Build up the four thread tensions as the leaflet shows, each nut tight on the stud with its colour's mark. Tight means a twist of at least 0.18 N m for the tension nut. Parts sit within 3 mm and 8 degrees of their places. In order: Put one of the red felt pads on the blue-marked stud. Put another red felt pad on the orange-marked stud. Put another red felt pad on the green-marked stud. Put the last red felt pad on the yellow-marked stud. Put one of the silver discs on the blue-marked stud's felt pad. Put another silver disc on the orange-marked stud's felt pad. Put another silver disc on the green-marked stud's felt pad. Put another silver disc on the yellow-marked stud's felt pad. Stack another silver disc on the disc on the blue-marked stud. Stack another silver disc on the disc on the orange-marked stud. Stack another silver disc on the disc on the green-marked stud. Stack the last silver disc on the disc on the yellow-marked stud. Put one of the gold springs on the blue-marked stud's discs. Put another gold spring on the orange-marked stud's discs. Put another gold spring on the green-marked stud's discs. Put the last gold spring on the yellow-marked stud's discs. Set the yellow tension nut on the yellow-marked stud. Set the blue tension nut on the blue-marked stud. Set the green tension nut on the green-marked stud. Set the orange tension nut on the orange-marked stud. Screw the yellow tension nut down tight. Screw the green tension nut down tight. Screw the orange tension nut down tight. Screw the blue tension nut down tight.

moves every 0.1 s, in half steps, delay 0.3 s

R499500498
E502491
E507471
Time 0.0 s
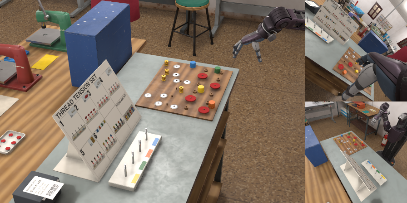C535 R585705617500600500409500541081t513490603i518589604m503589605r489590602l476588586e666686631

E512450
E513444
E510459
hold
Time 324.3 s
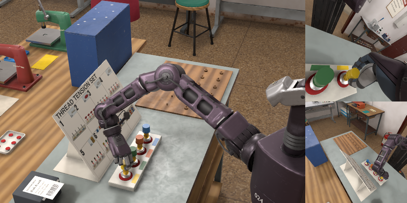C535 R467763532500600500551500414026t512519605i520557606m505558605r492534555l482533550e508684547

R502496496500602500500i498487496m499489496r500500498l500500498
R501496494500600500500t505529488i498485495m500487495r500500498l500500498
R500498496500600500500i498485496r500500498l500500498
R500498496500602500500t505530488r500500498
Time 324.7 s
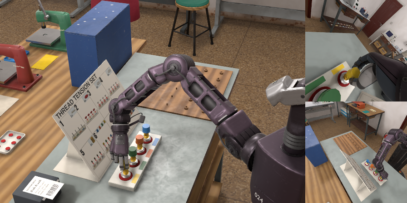C535 R467763532500600500489500401022t511522604i520556604m505556604r492534552l483533547e515677550

R501498497500600500500
R501498497500600500500t506530487r500501498l500501498
R501498497500600500500t507529489i497487496m499488496
R501498497500602500500t507527489i497488496m499489496
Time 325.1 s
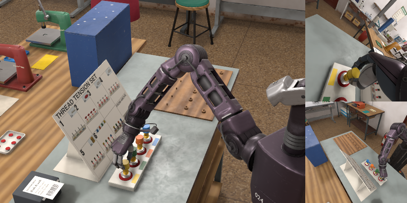C535 R467763532500600500425500433021t510522604i521555605m506556604r492534550l482533545e525670552

R500498496502600499500t507526490r499501499l500501499e497536525
R500498496502600499500t506525491i498488496m500490496
R500498496500600500500e456534498
R500498496501600502500t505524491r500501499l500501500e445536488
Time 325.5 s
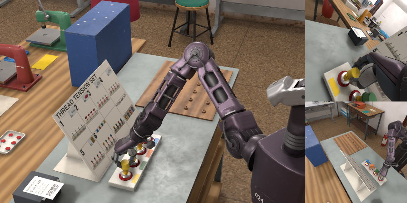C535 R467763532500600499400500501021t512522604i520556605m505556604r492535548l482534543e531672558

R501500497503580501500t502513497i498494499m500495499e448522479
R500500496502542499500t501500500i499500500m499500500r500499500l500499500e470502479
R500498496500516500500t500498500i500502500m500502500r500499501l500499500
Rt501496500i500504500m500504500
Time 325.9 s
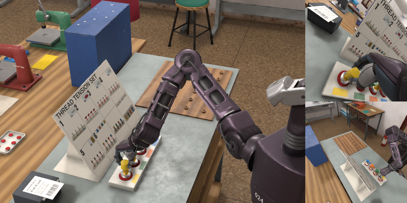C535 R467763532500600500425500566022t512522604i521556605m505556604r491536547l482535543e523679558

Rt501490500i500510500m501510500r500500502l500500501
Rt501490500i500511500m501513500r500500503l501499504
Rt500494500i500507500m500507500
R502500499r500499505
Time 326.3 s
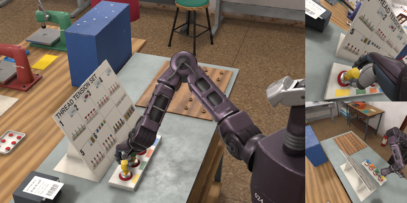C535 R467763532500600500434500575029t512518604i520560605m505560605r492535548l481534543e520679555

R502500499500492500500m500499500
R502500499500454500500r500499504l500500501e526480507
R501498497500412500500r500500502l500500501
R502496499500392500500l500500501
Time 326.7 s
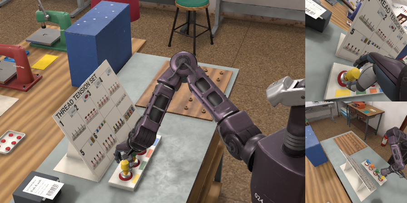C535 R467763532500600500433500574046t513510604i520568606m505569605r492534553l482533547e520679555

R502498499500386500500l500500501e545468504
R502500499500386500500l500500501
R501498497500386500500l500500501
R499498498498388501500l500500501
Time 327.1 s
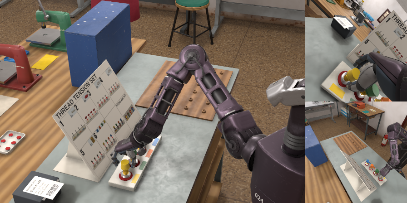C535 R467763532500600500402500521046t512510604i520568606m505569605r492534555l482533548e528674558

R499498498498388501500e459504476
R502500499500386500500l501500501
R502500499501388497500
R502500499499388498500
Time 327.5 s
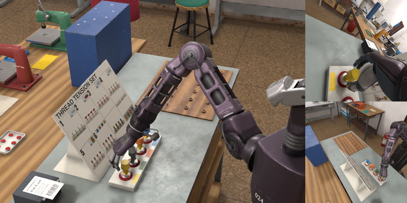C535 R467763531499600500426499433046t512510604i520568606m505568605r492534555l482533549e526669552

R501500497500388500500
R502500499500388500500
R502500499500394500500t500506500i500494500m500494500
R502500499499432498500t500512500i500488500m500488500
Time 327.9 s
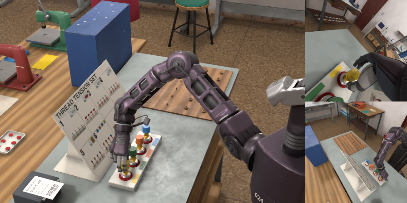C535 R467763532500600500489500401046t512510604i520568606m505568605r492534555l482533550e518675551

R502500499501472497500t500512500i499488500m500488500
R503498498500492500500t500509500i499494500m500495500
R503498498500502500500t500499500i500498500m500498500
R501500497500538500500t501510497i499493498m500496498r500500499l500500499
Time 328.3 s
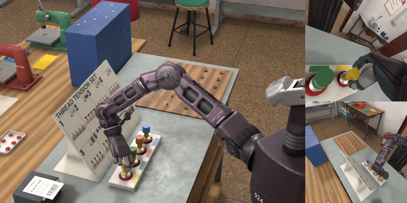C535 R467763532500600500550500413030t512518604i520560606m505560605r492534555l482533550e509684549

R501500497500576500500t503523492i499488496m499490496r500500497l500500498
R503498498501596502500t504531487i498484494m499487494e544458517
R503498498500600500500t505530488l500500498
R502496496500602500500t506531488i497484495m500487495r500500498l501500498
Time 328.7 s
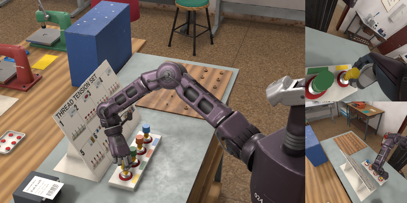C535 R467763532500600500534500406023t512520604i520556605m505556604r492534555l482533549e510684549

R502496496500600500500r500500498
R502498496500600500500t507530488r500500498l500500498
R501498497500600500500t506528489i499486495m500489495r500500498l500500498
R501498497500600500500t506525491i499488496m500491496r500500498
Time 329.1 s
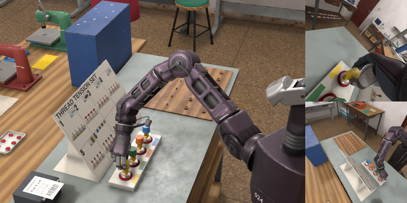C535 R467763532500600500463500407021t510521604i520555605m505555604r492534552l483533547e519674552

R502498496500600500500t506522493m500492497r500501498l500501498
R502498496502600499500t506520494i498490497
R501498494502600499500t505519494m499493497r500501499e502528522
R501498494500600500500i498490497r500501499l500501499
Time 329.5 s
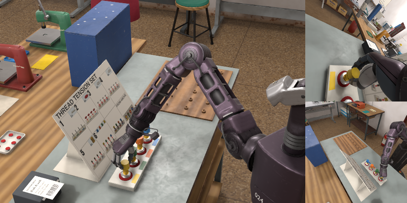C535 R467763532500600500410500456021t511521604i521555605m505555604r492533549l482533544e528669554

R501498494500600500500t505519494e465530501
R501498494500598500500t505520494i498488496m500492497
R501498494503594501500t504516496i499491498m500494498e445534485
R500498496503562501500t501505499i500497499m500498499
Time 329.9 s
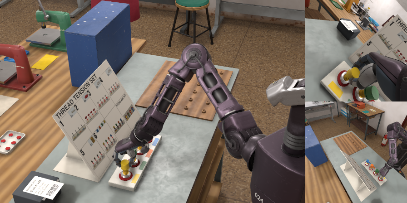C535 R467763532500600499404500528022t512521604i520556605m505555604r492535548l482535543e530674559

R500498496500526500500t499499500i500501500m500501500e480504487
R500498496t500497500i500503500m500503500
R500498496500502500500t500495500i500505500m500505500
Rt501489500i500512500m500512500r500500503l500500502
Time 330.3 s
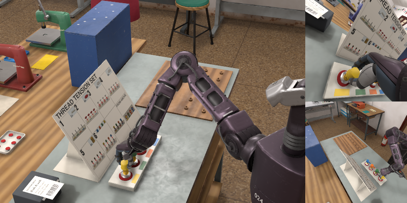C535 R467763532500600500432500574023t511521604i521557606m505556605r492535548l482535543e520680556

Rt501492500i499509500r500499503l500499503
Rm501506500r500499506l501498505
Rl500499503
R502500499500474500500
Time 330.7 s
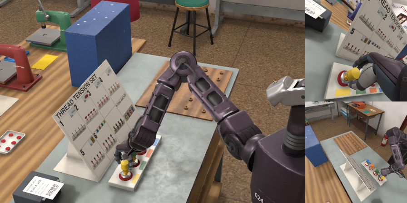C535 R467763532500600500434500575040t512513604i521566606m505565605r492535549l482535544e519679555

R501500497500430500500r500500502l500500501e541474512
R502498499500398500500l501499503
R502498499500390500500e551466510
R502498499498388501500l500500501
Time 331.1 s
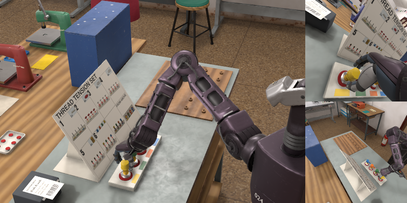C535 R467763532501600500424500565046t512510604i520569606m505569605r492534554l482534547e520679556

R501498497498386501500
R501498497500386500500
R499498498500386500500
R499498498500386500500e458514482
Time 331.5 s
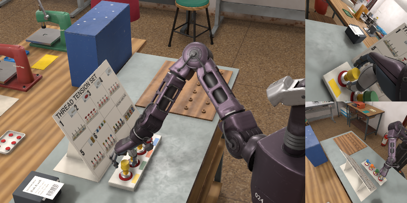C535 R467763532500600500400500490046t512510604i520569606m506569605r492534555l482533550e530672558

R502500499500386500500
R503502501499386498500
R502500499499386498500
R501500497500388500500
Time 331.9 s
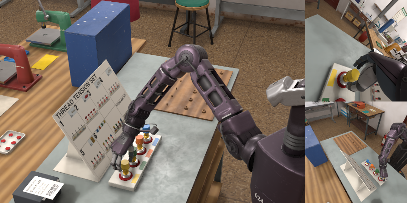C535 R467763531500600500441500419046t512510604i520569606m506569605r492534555l482533550e525670552

R501500497500388500500e442552480
R502500499500412500500t500512500i500488499m500489500
R503500498499452498500m500488500
R502498496499484498500t500511500i500488500m500488500
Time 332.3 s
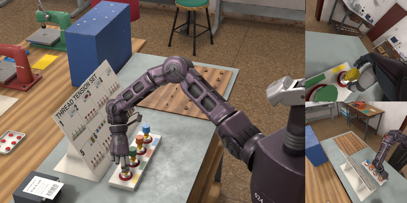C535 R467763532499600500521500402046t512510604i520569606m506569605r492534555l482533550e515680551

R503498498500494500500t500503500i500496500m500495500
R502498499501518502500t501500500i500501500m499500500
R501498497503560501500t501513497i499496498m499495498r499500499
R501500497500590500500t503524492i499489497m499489496r500500497l500500498
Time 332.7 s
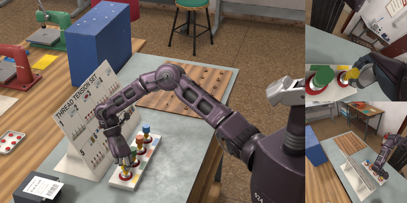C535 R467763532500600499551499414025t512519605i520557606m506557605r492534555l482533550e508685548

R503498498500598500500t504531487i498485495m500486494l501500498
R503498498500600500500m500488495
R502498496500600500500t506531487i498483494m500486494r500500498l501500498
R502498496500600500500i498484495r500500498
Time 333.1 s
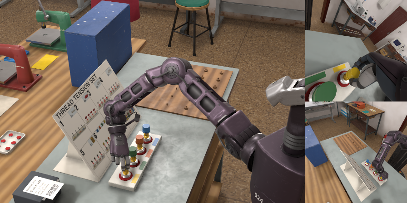C535 R467763532500600500508500400021t511521604i520556605m505554604r492534553l482533548e513681551

R502498496500602500500t507530488i498485495r499500498l500500498
R502498496500600500500t508528489i498487496m499488495r499500498l500500498
R502498496500600500500t509526491i498488497m499489496r500500498
R502498496500600500500t509523492i498489497m499490496r500501498l500501498
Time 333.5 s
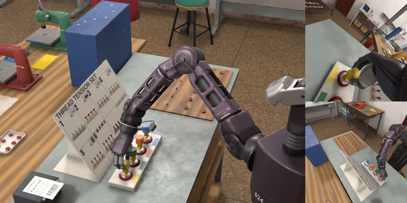C535 R467763532500600500432500427021t509521604i520555605m506554605r492534551l483533546e525670553

R502498496500600500500t508521494i498490497m500491497
R501500494500600500500t507519494i498490497m500493497r500501499
R501500494500600500500t506517495i498491497r500501499l500501499
R501500494500600500500m500494498e456532495
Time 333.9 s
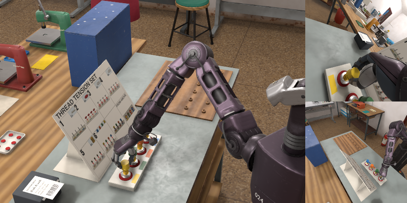C535 R467763532500600500402500482021t511521604i520556605m505554605r492534549l482534544e530670556

R500500493500600500500t505518495i499490497
R500498493500580500500t502509498i500495499m500497499e451528484
R500500493500544500500t499500500i500499500m500499500
Rt500498500i500502500m500502500e485498488
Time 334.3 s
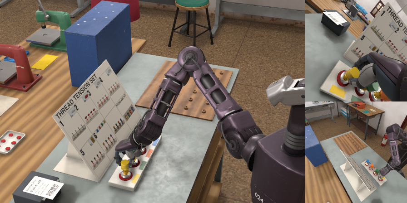C535 R467763533500600500415500553022t513521604i519556605m505554605r492535548l482535543e526676558

Rt501496500i499504500m500504500
Rt502490500i500510500m500511500r500500501l500499501
Ri500511500m500513500l501497503
Ri500507500r500499505l500499504
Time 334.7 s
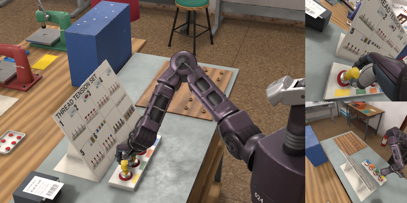C535 R467763532500600500433500575026t511519604i520558605m505557605r492535547l482535543e519679556

R500498500t500498500i500502500m501503500r500499504l500499503
R500498500500476500500
R499498498500432500500r500500502l500500501
R502498499500398500500m500499500l501500501e557466515
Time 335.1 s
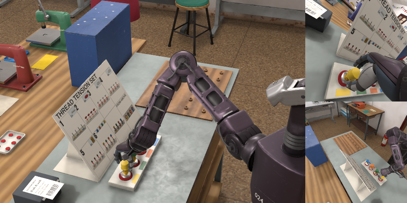C535 R467763532500600500433500574046t513510604i520569606m505570605r492534551l482533546e519679555

R503498498500388500500r500500502l501500501
R503498498500386500500l500500501
R501498497500388500500r500500502l500500502
R499498498500386500500
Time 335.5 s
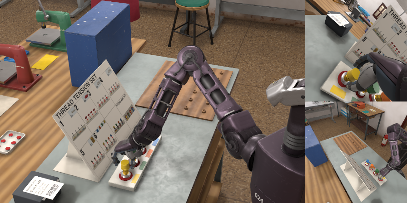C535 R467763532500600500405500530046t513510604i520568606m506568605r492534553l482533548e526675557

R499498498498386501500e466494472
R501498497498386501500
R502500499500386500500
R502500499500386500500
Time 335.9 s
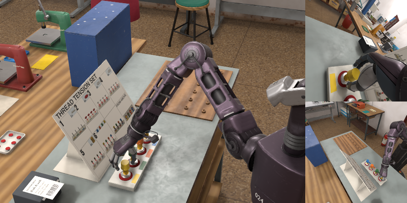C535 R467763532500600500413500450046t513510604i520568606m505568605r492534555l482533550e529669554

R502500499502386499500
R502500499502386499500
R502500499499388498500
R502500499499414498500t500512500i500488500m500488500
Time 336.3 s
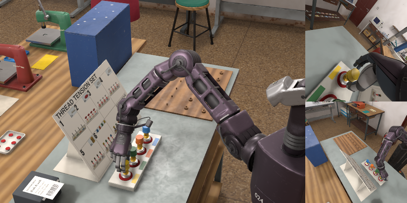C535 R467763532499600500479500402046t513510604i520568606m505568605r492534555l482533550e520674552

R502500499500454500500
R502498496500484500500t500511500i500488500m500489500
R503498498500494500500t500503500
R502498499500518500500t501507498i499496498m500497498r500500499
